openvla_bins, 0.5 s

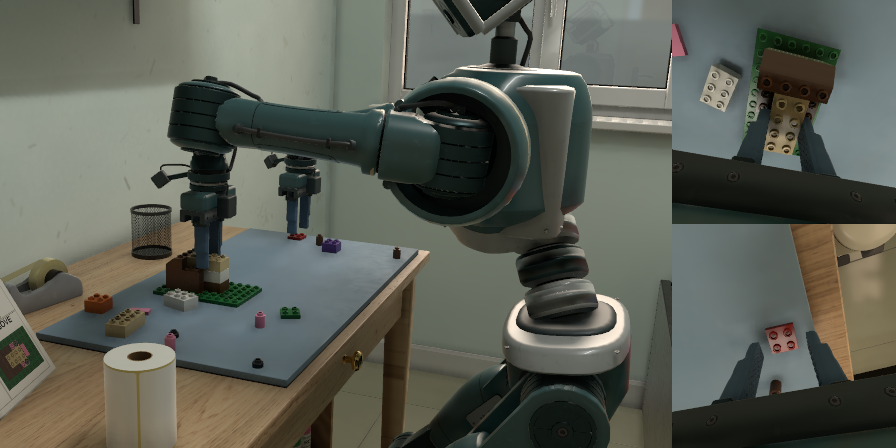R -84 3 1723, -5 97 24, 40 -20 89, 48. L -218 59 1333, -4 97 23, 34 -21 92, 31. Base. Camera 449, 4 -97 -23

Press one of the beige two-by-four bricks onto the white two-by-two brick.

128 128 128 128 128 128 110 129 120 127 128 128 128 0 128 128 128
